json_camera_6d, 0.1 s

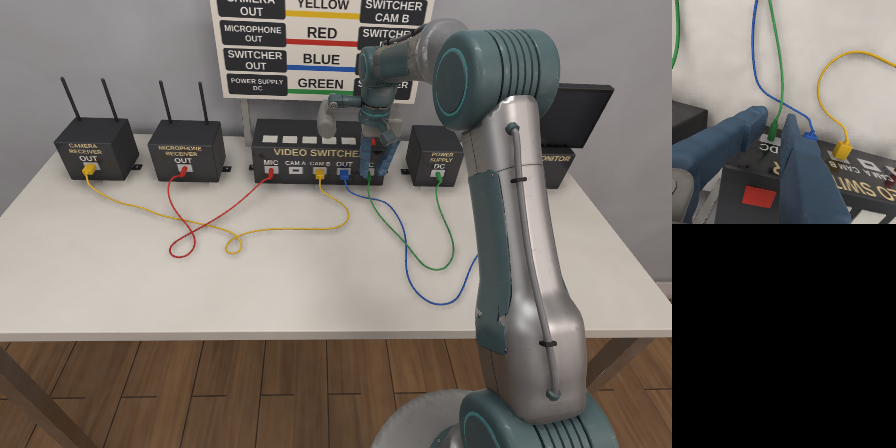R 75 -128 961, -6 73 69, -100 -1 -7, 22. Base. Camera 637, 5 -73 -68
{"arm": {"position": [0.075, -0.128, 0.961], "rotation": [0.043, 0.687, -0.725, -0.998, -0.011, -0.069], "gripper": 0.022}, "base": [0.000, 0.000, 0.000]}

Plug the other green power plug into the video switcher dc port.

{"arm": {"position": [0.075, -0.128, 0.958], "rotation": [0.043, 0.687, -0.725, -0.998, -0.011, -0.069], "gripper": 0.025}, "base": [0.000, 0.000, 0.000]}
